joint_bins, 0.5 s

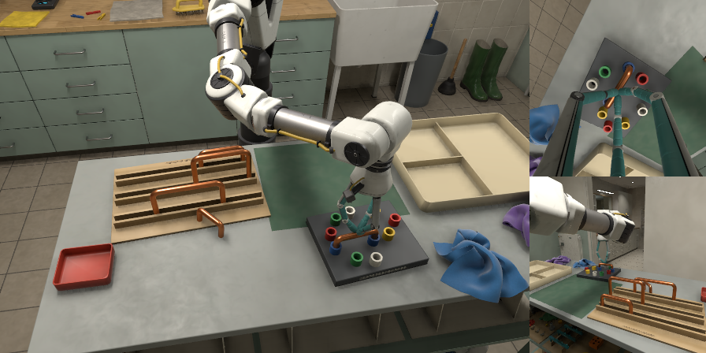R joints 60 60 -38 57 -117 101 34, 576 -574 89, 1 0 -100, -68 73 0, 1, tips 0 -5 200, 6 4 200, -7 4 200. Torso joints 378. Base. Camera 647 -1203 814, -33 65 -69, 89 46 1

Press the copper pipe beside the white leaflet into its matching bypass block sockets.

126 126 127 124 127 124 126 72 128 153 114 97 110 107 159 110 109 128 128 128 128
